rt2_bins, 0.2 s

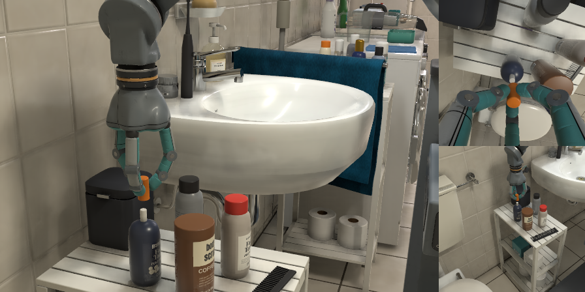R 225 -517 829, 0 0 -100, 27 96 0, 12, tips 0 -11 146, 13 7 146, -13 8 147. Camera 884 -137 1125, -89 -34 -30, -36 93 1

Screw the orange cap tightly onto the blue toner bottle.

0 128 128 124 128 128 128 255 128 128 128 128 129 129 128 128 128
